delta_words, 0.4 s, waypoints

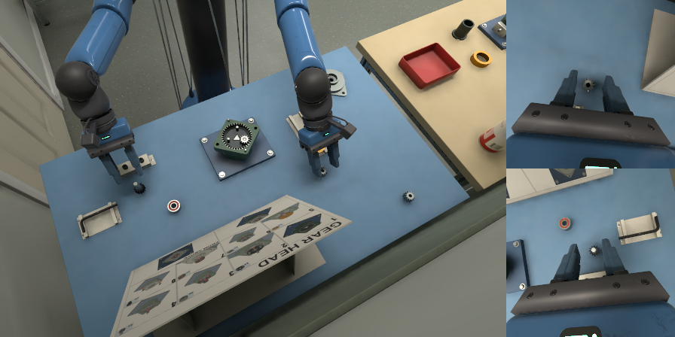R -270 668 276, 25 82 -52, -91 0 -42, 40. L 212 714 322, 29 82 -50, -87 0 -50, 45. Base. Camera 763, 3 92 40, 100 -3 0

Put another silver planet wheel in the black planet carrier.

R right 0 L down 20 near 1 cw 6 B500500500
